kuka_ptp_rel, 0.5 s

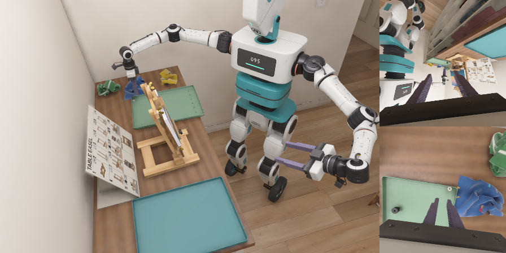R joints 110 75 -120 59 100 -83 18, 421 -650 94, 0 0 -100, -60 -80 0, 26. L joints 62 62 -48 61 -41 106 -74, 465 329 236, -10 -92 -38, 98 -1 -22, 70. Torso joints 387. Base. Camera 1165 546 1042, -51 -52 -69, -65 75 -9

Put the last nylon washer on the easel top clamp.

R: PTP_REL {A1 -10.69, A2 -8.19, A3 -2.52, A4 -18.71, A5 11.89, A6 4.86, A7 -11.91}
R: GRIP(29.2)
L: PTP_REL {A1 0.04, A2 0.07, A3 0.04, A4 0.10, A5 0.05, A6 0.01, A7 0.10}
